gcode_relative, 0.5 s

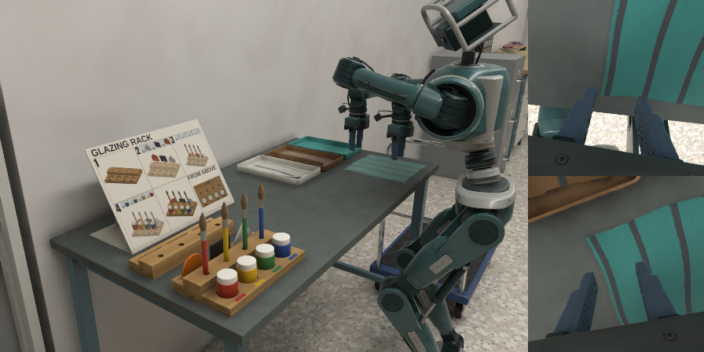R 395 -102 96, 0 0 -100, -26 -97 0, 40. L 223 -49 98, 0 0 -100, -26 -97 0, 40. Base. Camera -62 1604 614, 42 -84 -35, -89 -45 -1

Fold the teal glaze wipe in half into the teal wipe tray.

M100 (base) 1.1 1.8 -7.0
